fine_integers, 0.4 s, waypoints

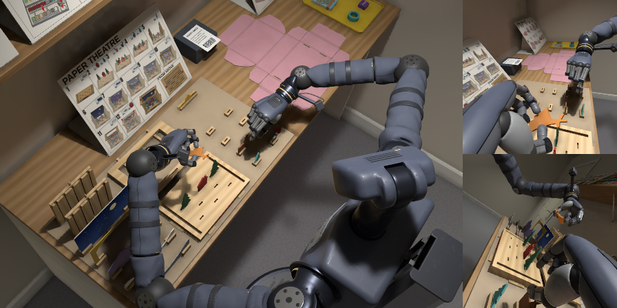R 450 -214 947, 9 52 -85, 14 84 53, 16, tips 15 25 125, 15 69 126, 6 44 74, -10 40 66, -22 39 60. L 518 -9 1037, -39 -42 -82, -56 82 -15, 10, tips 18 -29 107, 18 -64 108, 7 -44 65, -10 -42 58, -22 -41 52. Base. Camera 83 539 2194, 27 -45 -85, -80 -60 7
44993,-21441,94684,2431,29661,8455,1604,1487,2528,12469,1516,6882,12593,641,4382,7438,-987,4027,6597,-2157,3879,6000,51815,-859,103699,7057,-24896,4158,979,1780,-2902,10675,1796,-6358,10798,666,-4404,6496,-1030,-4155,5759,-2173,-4102,5247,0,0,0

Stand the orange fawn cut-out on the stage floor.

47706,-15681,97384,4005,28935,8983,429,1491,3246,12469,1524,6159,12597,541,4379,7435,-1043,3988,6600,-2057,3879,5900,54620,159,101651,9525,-22063,5163,0,1781,-3112,10503,1812,-6009,10648,664,-4405,6487,-1047,-4175,5735,-2133,-4083,5305,5,2,-2
